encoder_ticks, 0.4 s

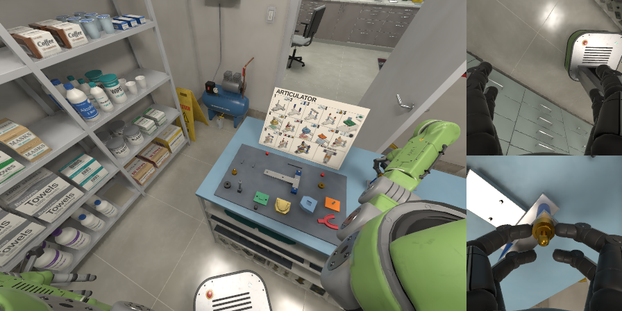R joints 59 50 9 48 132 130 66, 388 -725 80, 1 -7 -100, 99 13 0, 23, tips 18 -20 131, 18 19 131, -18 18 130, -18 -18 130. L joints 65 -50 89 79 105 165 129, 202 461 87, 0 0 -100, 0 -100 0, 126, tips 18 74 147, 18 -74 147, -18 -74 147, -18 74 147. Torso joints 756. Base. Head -10 50. Camera 108 -15 698, 63 -11 -77, -17 -98 0
2720,2615,2153,2591,3545,3523,2802,23,18,-20,131,18,19,131,-18,18,130,-18,-18,130,2793,1482,3057,2949,3240,3925,3519,126,18,74,147,18,-74,147,-18,-74,147,-18,74,147,756,0,0,2048,1935,2620

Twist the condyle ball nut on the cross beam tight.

2721,2613,2155,2593,3544,3526,2802,25,18,-22,130,18,19,130,-18,10,130,-18,-11,130,2793,1482,3058,2950,3240,3925,3519,126,18,74,147,18,-74,147,-18,-74,147,-18,74,147,756,0,0,2048,1935,2620
